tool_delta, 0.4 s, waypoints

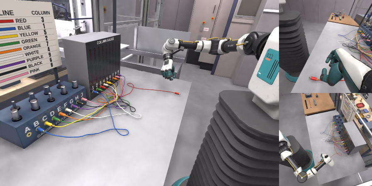R 253 406 942, 42 88 -24, -50 0 -87, 10, tips 18 29 107, 18 65 108, 7 43 74, -10 40 66, -22 39 59. Base. Camera 515, 4 48 87, 100 -8 0

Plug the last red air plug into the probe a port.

R500500500500500500501t500499500i500500500m500500500r500500499l500500500 B497496498
